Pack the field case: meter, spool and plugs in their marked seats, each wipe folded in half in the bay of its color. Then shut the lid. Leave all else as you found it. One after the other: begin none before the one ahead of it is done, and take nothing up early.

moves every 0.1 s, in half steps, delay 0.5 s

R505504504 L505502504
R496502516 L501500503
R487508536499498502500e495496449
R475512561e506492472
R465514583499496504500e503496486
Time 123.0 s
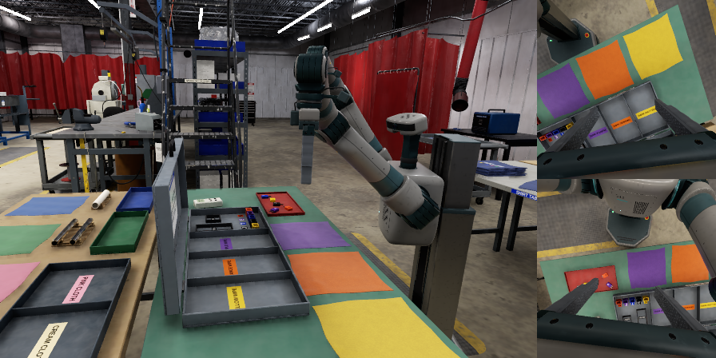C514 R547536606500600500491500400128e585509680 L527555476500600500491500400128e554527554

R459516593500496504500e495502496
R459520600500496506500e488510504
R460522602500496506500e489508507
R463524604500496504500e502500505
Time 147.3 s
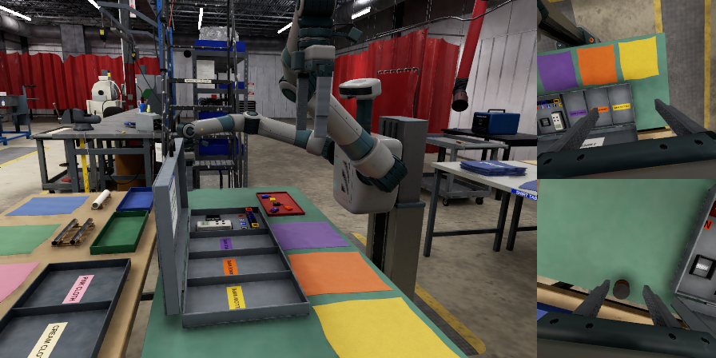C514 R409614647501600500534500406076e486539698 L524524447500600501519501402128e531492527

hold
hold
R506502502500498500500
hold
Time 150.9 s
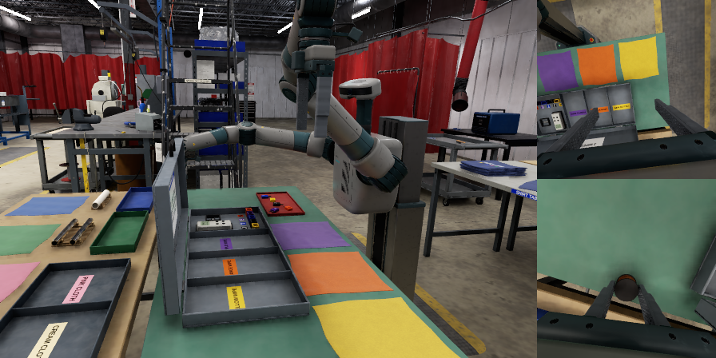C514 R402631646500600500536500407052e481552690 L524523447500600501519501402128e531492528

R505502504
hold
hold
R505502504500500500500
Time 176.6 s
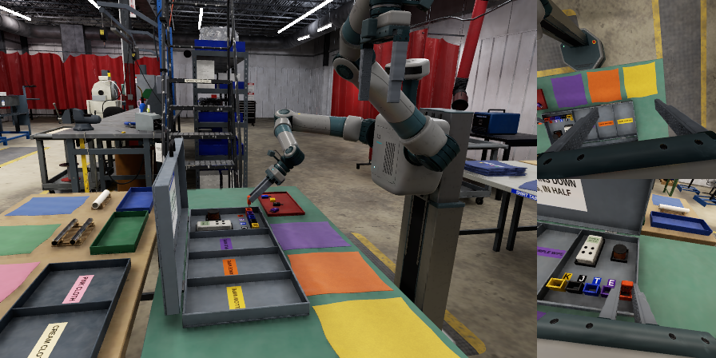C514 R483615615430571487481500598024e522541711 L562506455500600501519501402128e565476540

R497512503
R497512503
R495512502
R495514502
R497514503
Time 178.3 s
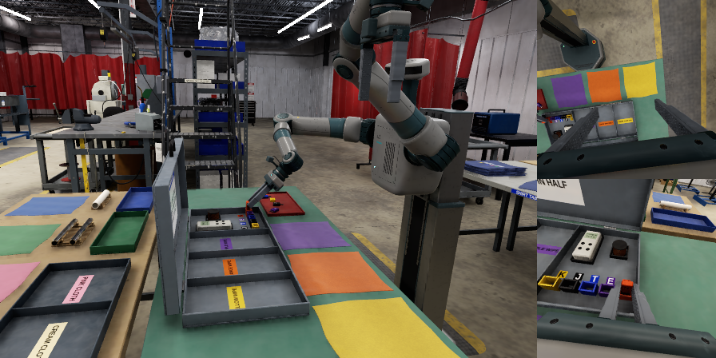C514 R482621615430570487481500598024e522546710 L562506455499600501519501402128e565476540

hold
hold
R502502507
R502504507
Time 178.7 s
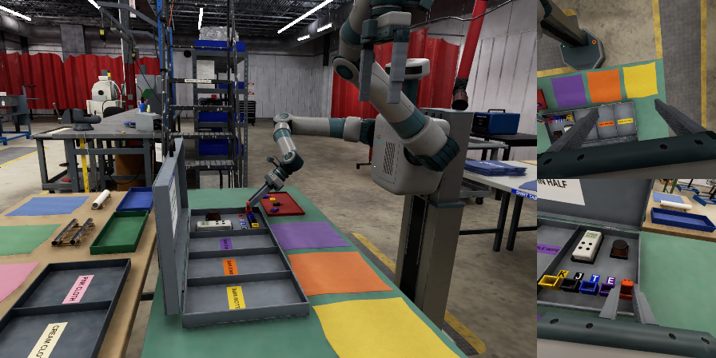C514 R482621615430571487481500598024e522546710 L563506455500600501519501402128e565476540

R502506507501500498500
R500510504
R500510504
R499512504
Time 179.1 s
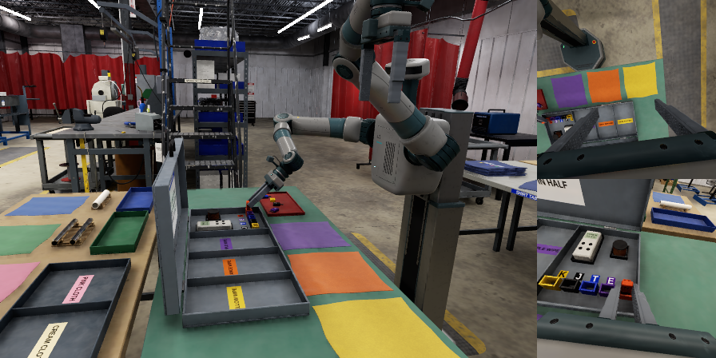C514 R482621615430570487481500598024e522546710 L563506455499600501519501402128e565476540

R498512506
R503500503 L502502505
R499494502
hold
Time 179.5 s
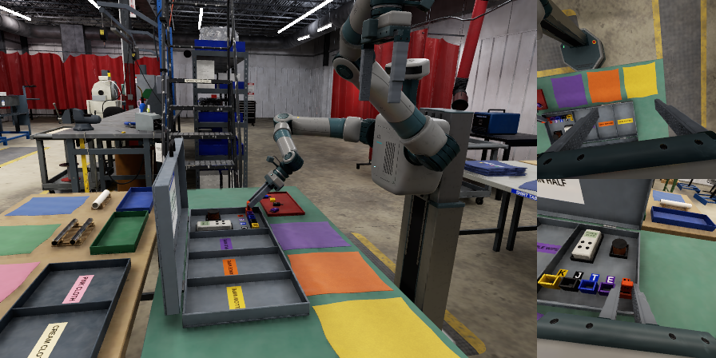C514 R483622615431571487481500598024e522546711 L563506456499600501519501402128e565476540

hold
hold
hold
hold
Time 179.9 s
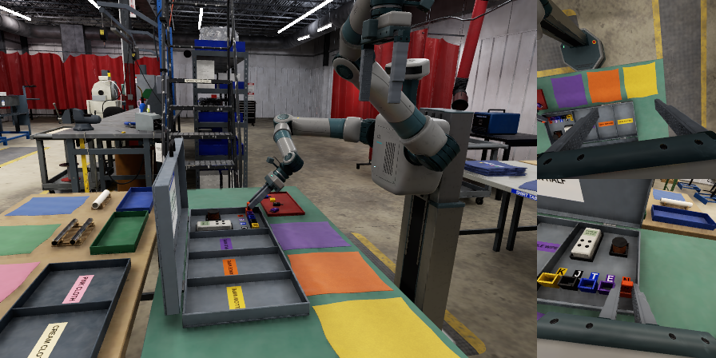C514 R483622616431571487481500598024e522547711 L563506456499600501519501402128e565476540

R496504505499500502500
R494504504
R494506504
R494508504
R494510504
R494514504
R494516504
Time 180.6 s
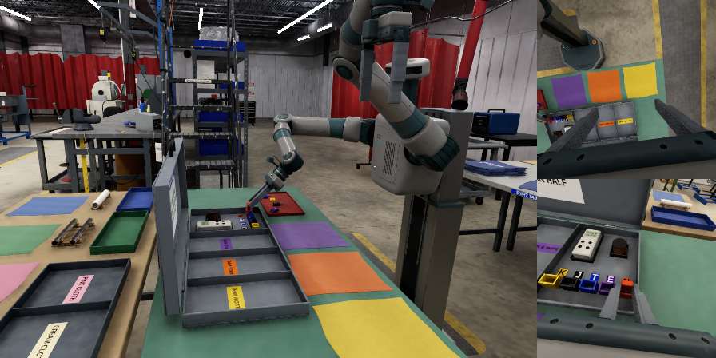C514 R483622615431571487481500598024e522546711 L563506456499600501519501402128e565476541

R501502503 L502502505
hold
hold
R501498503
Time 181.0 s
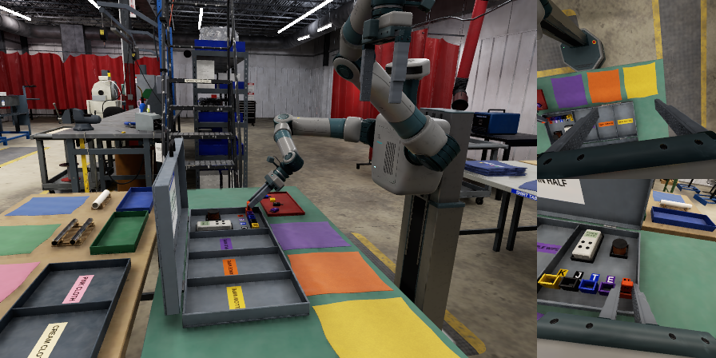C514 R483622615430571487481500598024e522547711 L563506456499600501519501402128e565476541

hold
hold
R497502503
R497500503
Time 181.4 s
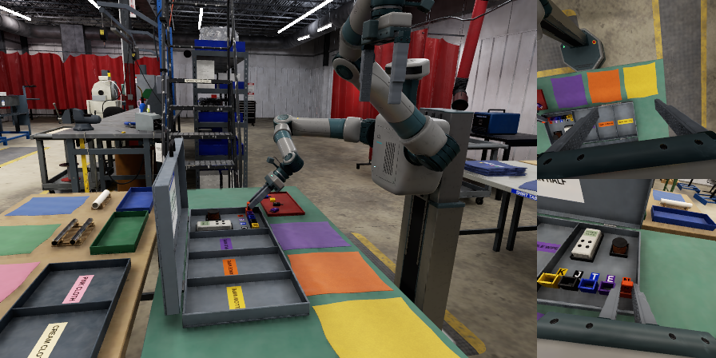C514 R483622615431571487481500598024e522547711 L563506456500600501519501402128e565476541

R497500503
hold
hold
hold
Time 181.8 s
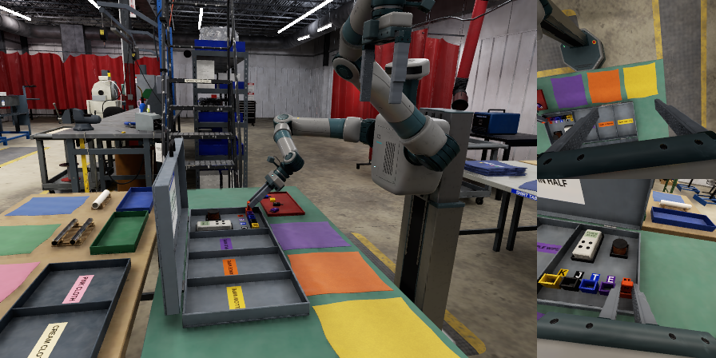C514 R483622615430571487481500598024e522547711 L563506456499600501519501402128e565476541

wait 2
R499504504
R499506504
R499510504
R499510504
R499512504
R497514503
R497516503
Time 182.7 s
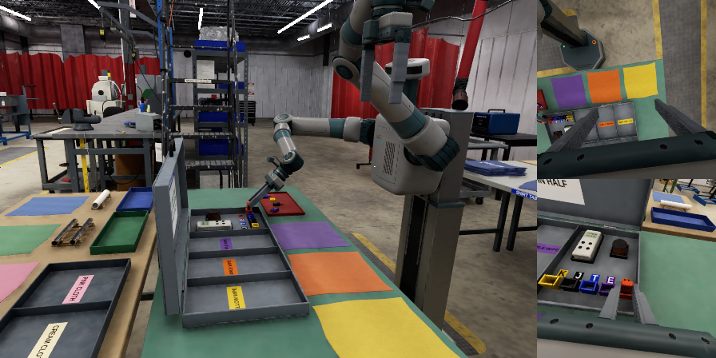C514 R482621615430571487481500598024e522547711 L563506456499600501519501402128e565476541

R501502503500500500500 L502502505
R499500502
hold
hold
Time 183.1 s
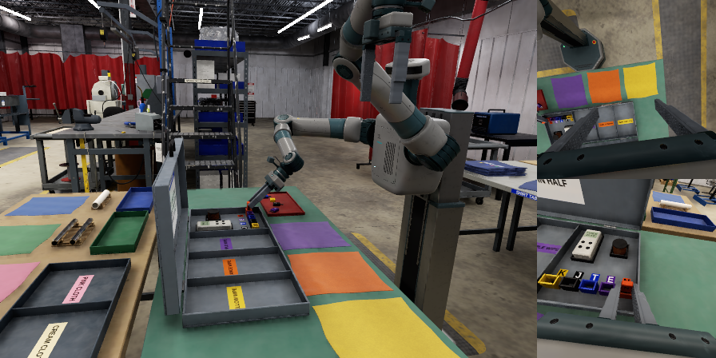C514 R483622615430570487481500598024e522548711 L564506456499600501519501402128e565476541

hold
hold
R499502504
R496504505
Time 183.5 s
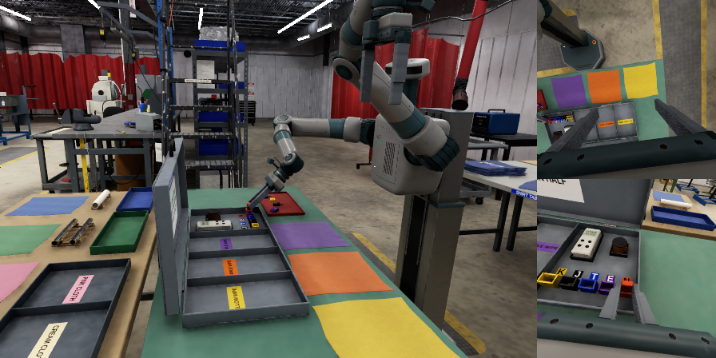C514 R483623615430571487481499598024e522548711 L563507456500600501519501402128e565476541

R496508505
R497510503
hold
R497510503
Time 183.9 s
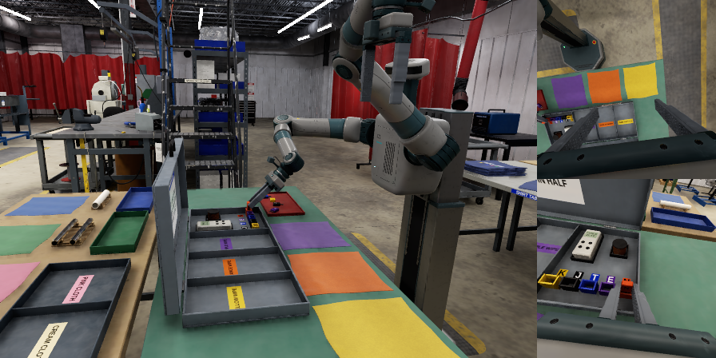C514 R483622615430570487481500598024e522548711 L564506456499600501519501402128e565476541

hold
R499510504
hold
R498510506
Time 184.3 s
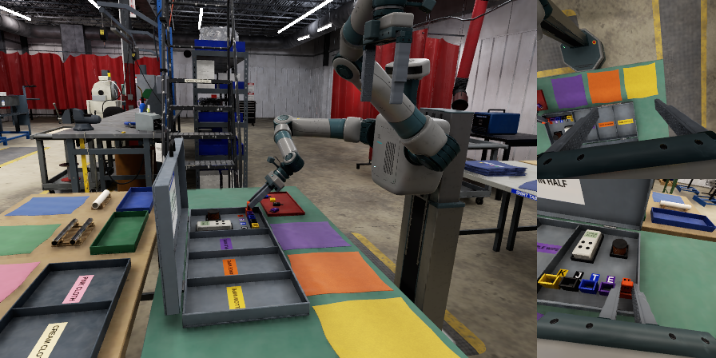C514 R483622615430570487481500598024e522548711 L564506456499600501519501402128e565476541

hold
R499508504
hold
R499504504500498500500
R499508504
R500510504
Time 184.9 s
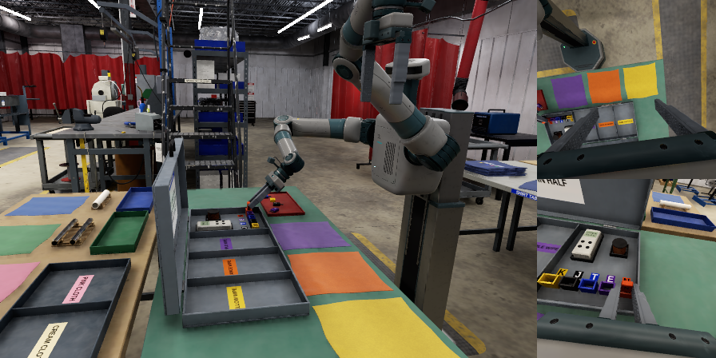C514 R483623615430570487481500598024e522548711 L564507456499600501519501402128e565476541

R500512504498500499500
R501512503
R501514503499500497500
hold
hold
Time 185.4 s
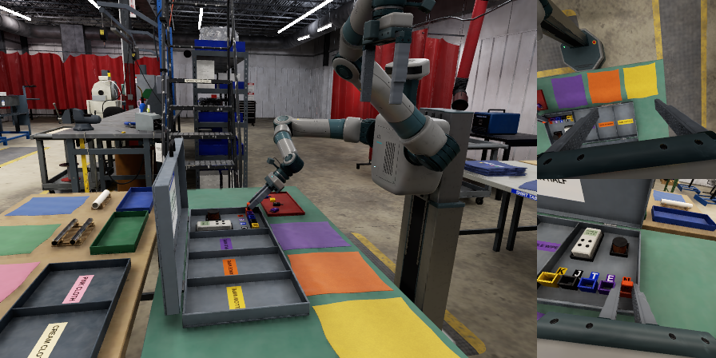C514 R483623616431571487481500598024e522549711 L564506456499600501519501402128e565476541

hold
R500512504501498498500
R500512504500498500500
R500510504
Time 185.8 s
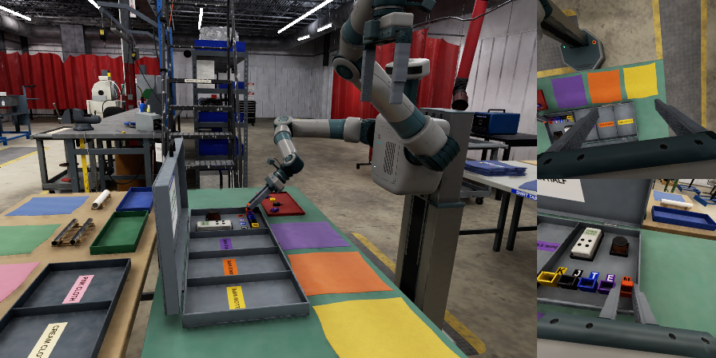C514 R483624616430570486481500598024e522550711 L564506456499600501519501402128e565476541

R503500503500500500500 L502502505
hold
hold
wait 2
R499502502500500500515
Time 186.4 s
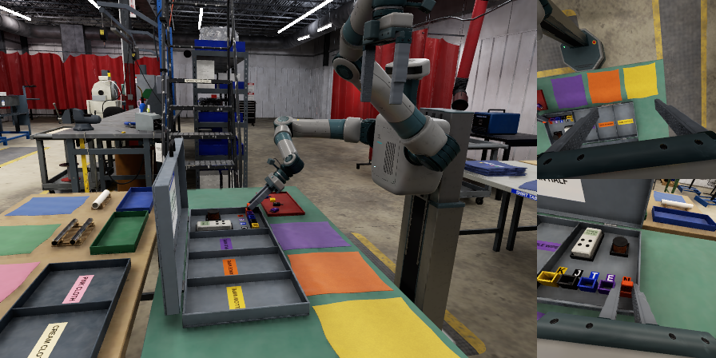C514 R483624616430570486480500598024e523550712 L564507456499600501519501402128e565476541

R499504502500500500508
hold
hold
R500502504
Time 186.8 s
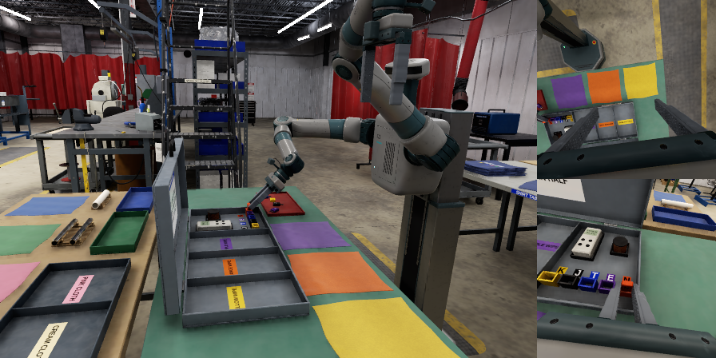C514 R483624616430570486480500598024e522550712 L564507456500600501519501402128e565476541

hold
hold
R499502504
hold
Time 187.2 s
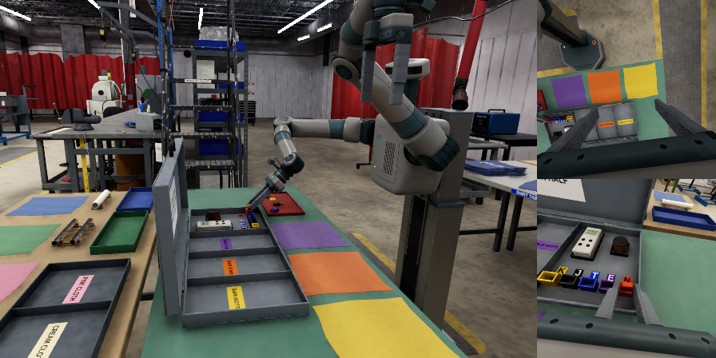C514 R483624615430570486480500598032e522550711 L564507456499600501519501402128e565476541

hold
R502476505501498498500
R508452507503496497504
R516444508509492493500e483434453
R522456508515488489500e482428446
R521472512521484484500
R521484518524480481500
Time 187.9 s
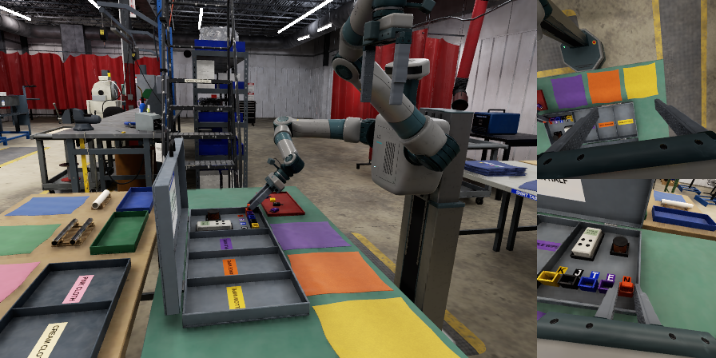C514 R483624615430570486480500598032e522550711 L564507456499600501519501402128e565476541

R519494524527478480500
R517496530527478478500 L502500505
R517498534527478478500
R516498538527478478504
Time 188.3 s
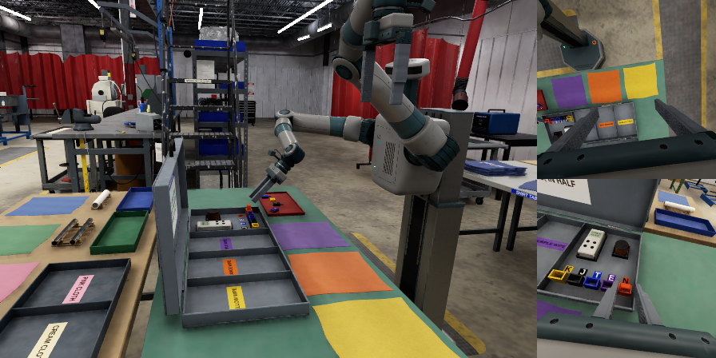C514 R486614617436576487473493596036e523539713 L564507456499600500519501402128e565476541

R514500542527478478500
R514500544527478478500
R513500545527478478500
R512500547527478480500e486456439
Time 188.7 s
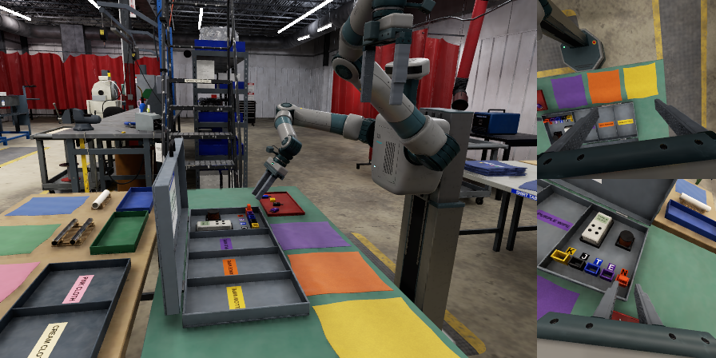C514 R489613620446584492461483591036e524533714 L564507456500600501519501402128e565476541

R512500547527478480500e485460437
R512500549527478480500
R513502550527478478500
R514502548527478478505
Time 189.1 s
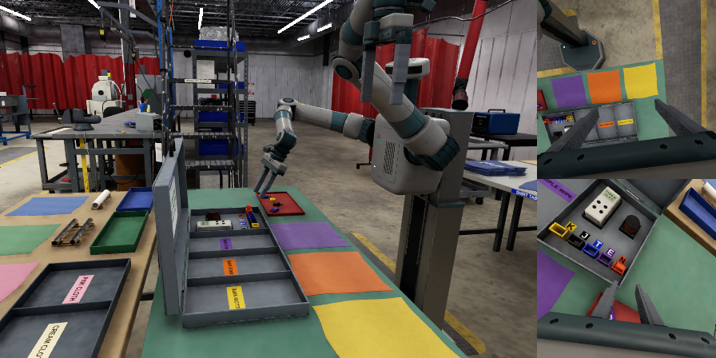C514 R492612627458591500446475581040e526527715 L564507456499600500519501402128e565476541

R514502548529478479500
R515502546529478481500
R516504544529478481497
R517504545527478478500
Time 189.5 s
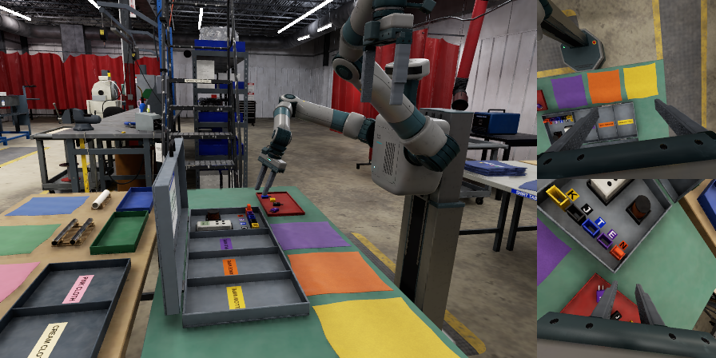C514 R495612635469594510432471568040e527522715 L564507456499600501519501402128e565476541

R517506545527478478500
R517508547527478478500
R517512547527478480500
R518514549529478481500e475488418
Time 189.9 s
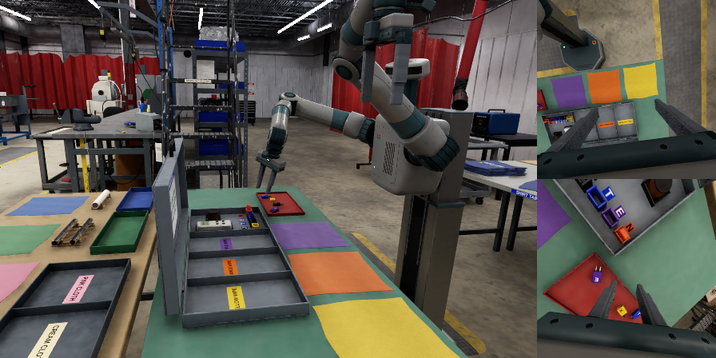C514 R497612642479595523420470552045e527520713 L564507456499600501519501402128e565476541

R518516549529478481500
R517516547529478481500
R517518547527478478500
R518520549527478478500
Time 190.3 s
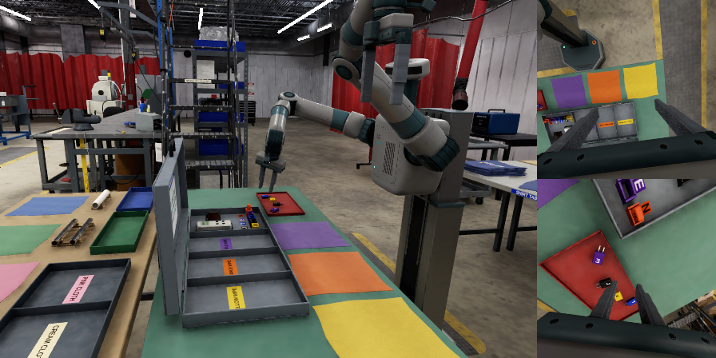C514 R500613650487592536410474535042e526520710 L564507456499600501519501402128e565476541

R518522549527478480500
R516522549527478480500
R516522544526480482500
R514520542523482485500
